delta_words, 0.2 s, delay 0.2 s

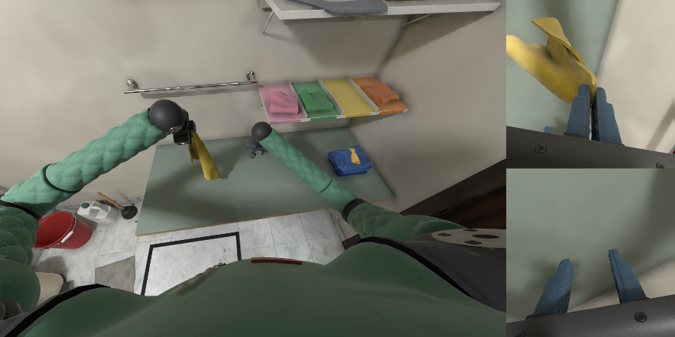R 27 689 595, -5 95 31, -98 -11 18, 40. L -252 470 500, -8 83 56, -13 -56 82, 4. Base. Head -9 54. Camera 1603, 0 82 58, 100 0 0

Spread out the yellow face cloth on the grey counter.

R right 0 tipaway 0 L right 0 tipaway 0 close 1 B500500500 E500499
